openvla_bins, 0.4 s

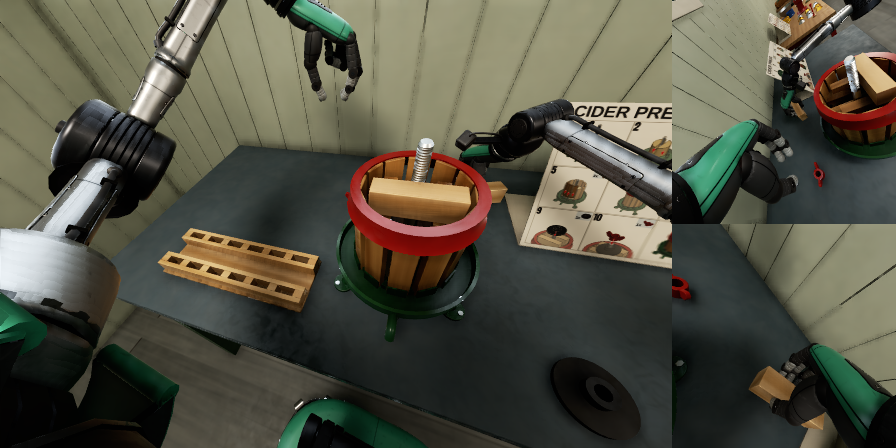R 325 -90 573, 11 73 67, -5 -67 74, 28, tips 15 24 124, 21 67 126, 4 67 125, -13 66 122, -28 63 109. L 0 -248 430, 8 67 74, -100 8 4, 26, tips 14 -22 124, 24 -62 125, 7 -62 125, -10 -42 56, -21 -41 51. Base. Camera 469, -9 -67 -73

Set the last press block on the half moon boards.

128 126 126 128 128 128 36 128 128 128 128 128 128 128 128 128 128 128 128 128 128 128 128 128 128 128 128 128 69 128 128 128 128 128 128 128 128 128 128 128 128 128 128 128 128 128 128
